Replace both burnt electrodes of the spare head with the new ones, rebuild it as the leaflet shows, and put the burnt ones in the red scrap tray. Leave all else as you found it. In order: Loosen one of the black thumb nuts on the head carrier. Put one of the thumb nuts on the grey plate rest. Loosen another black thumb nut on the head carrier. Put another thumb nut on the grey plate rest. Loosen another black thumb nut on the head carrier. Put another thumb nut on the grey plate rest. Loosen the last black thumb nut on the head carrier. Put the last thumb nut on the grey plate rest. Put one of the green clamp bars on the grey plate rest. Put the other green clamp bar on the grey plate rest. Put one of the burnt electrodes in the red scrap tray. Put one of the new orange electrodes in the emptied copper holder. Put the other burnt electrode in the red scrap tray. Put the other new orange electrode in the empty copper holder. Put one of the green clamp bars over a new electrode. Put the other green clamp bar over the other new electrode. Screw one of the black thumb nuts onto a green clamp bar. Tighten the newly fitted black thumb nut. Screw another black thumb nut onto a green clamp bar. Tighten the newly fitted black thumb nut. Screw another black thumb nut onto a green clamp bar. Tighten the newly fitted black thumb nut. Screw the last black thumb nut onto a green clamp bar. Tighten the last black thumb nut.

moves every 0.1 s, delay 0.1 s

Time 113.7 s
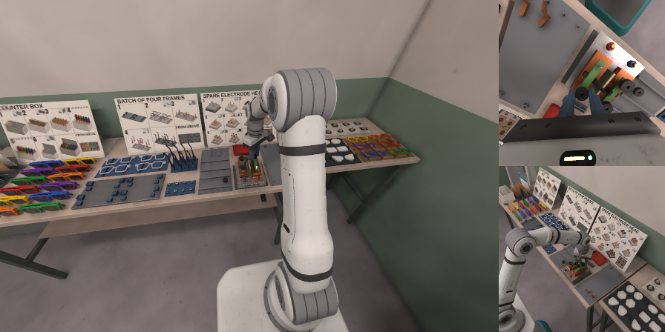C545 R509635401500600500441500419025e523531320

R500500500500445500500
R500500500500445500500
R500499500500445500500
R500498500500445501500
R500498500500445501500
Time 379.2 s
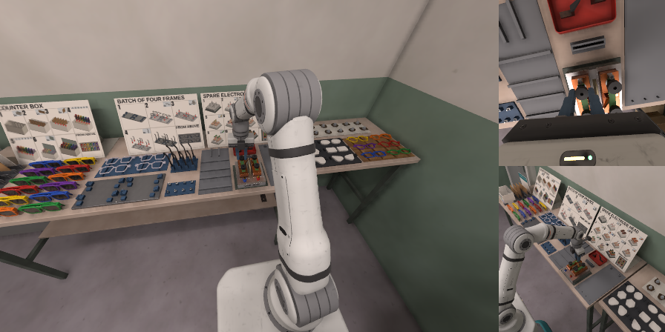C545 R493635398500600499600500504024e517532320

R500499500500543500500
R500499500500553499500
R500499500500556499500
R500499500500556499500
R500499500500555500500
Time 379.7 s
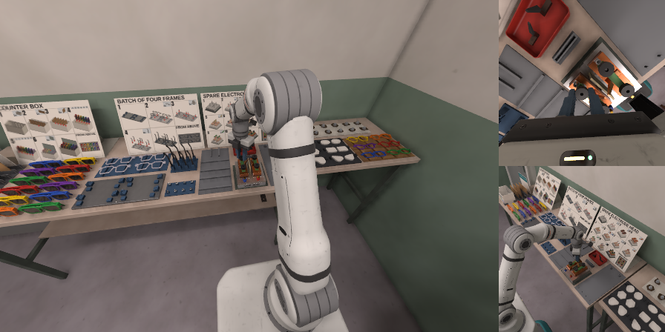C545 R493635398499600499577500436024e517532320

R500499500500555500500
R500499500500556500500
R501499500500556500500
R501499499500556500500
R501499499499556500500
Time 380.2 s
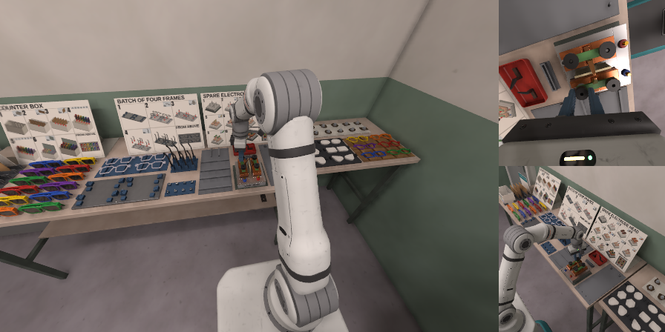C545 R493635399499600500495500400024e517532320

R501499499499555500500
R501499499499555500500
R501499499499556500500
R500499499499556500500
R500499499499556500500
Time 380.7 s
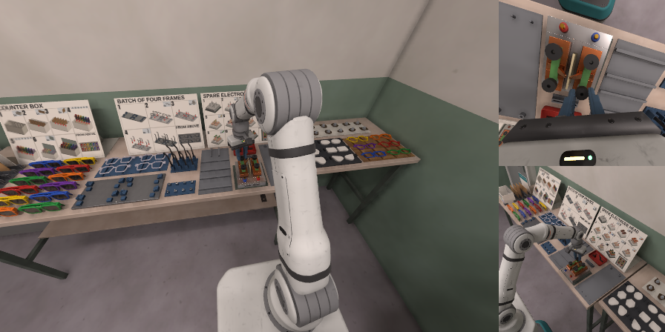C545 R494635399499600501407500462024e517532320

R500499499499556500500
R500499499500555500500
R500499499500555499500
R500499499499556500500
R500499499499556500500
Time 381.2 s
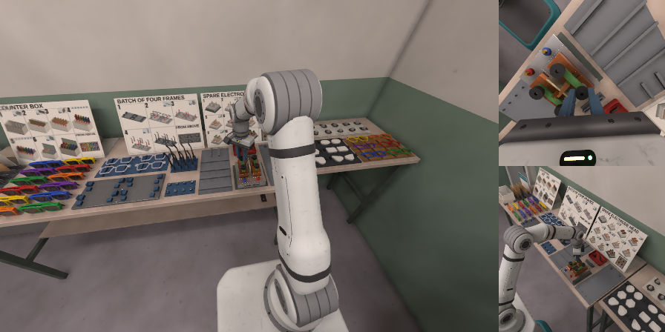C545 R494635399500600501420500560024e517532320

R499499499500555500500
R499499499500555500500
R499499499500556500500
R499499500500556500500
R499499500500556500500
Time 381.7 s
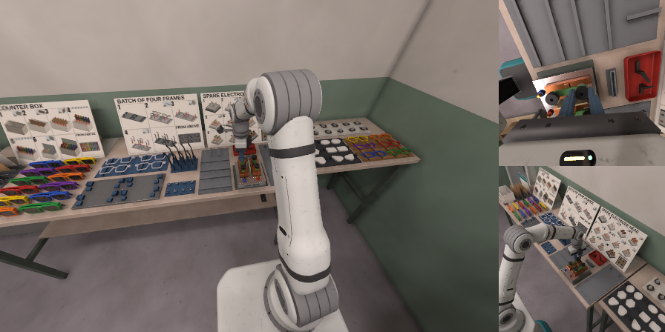C545 R494635398500600500499500600024e517532320

R499499500500556500500
R499500500500552500515
R499500500500532500507
R499499500500512500500
R500500500
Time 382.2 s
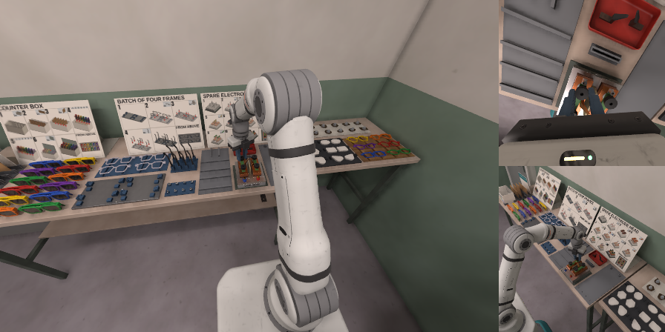C545 R494635398500600499582500557024e517532320

hold
hold
hold
R500499500500477500500
R500499500500454500500
R500500500500445500500
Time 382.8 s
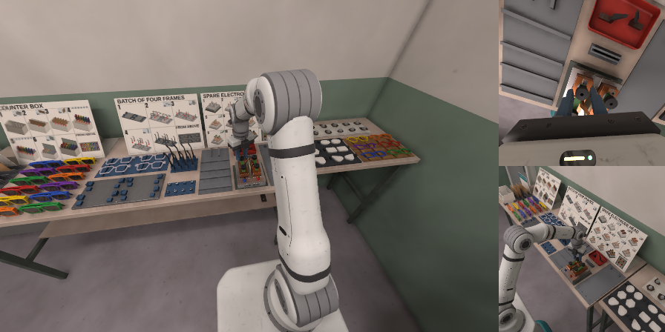C545 R494635398500600499577500563031e517532320

R500500499500445500500
R500500499500444500500
R500499500500444500500
R500499500500445500500
R500500500500445500500
